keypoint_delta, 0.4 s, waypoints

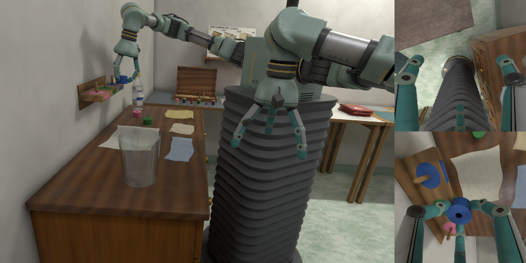R -295 164 1002, -19 98 -6, 71 10 -69, 41, tips 0 -29 145, 25 13 145, -25 14 145. L 183 209 528, 0 100 0, -97 0 -23, 142, tips 0 82 147, 71 -41 147, -71 -41 147. Base. Camera 565, 3 35 94, 100 -7 0

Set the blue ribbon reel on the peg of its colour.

R440446570513500505478498513t500514495i484490493m516489492 L500500500
